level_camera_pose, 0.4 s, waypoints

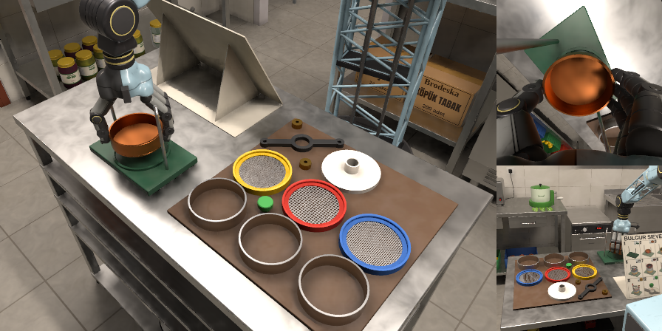R -262 631 775, 0 100 0, 97 0 26, 117, tips 0 -72 176, 30 62 178, 0 69 178, -30 62 178. Base. Camera 718, 0 69 72, 100 1 0
R435658444500600500597500526117t500500500i500500500m500500500r500500500 B500500500

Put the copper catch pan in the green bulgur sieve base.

R435659444499600500597501526103t500518501i500488500m500491501r500490500
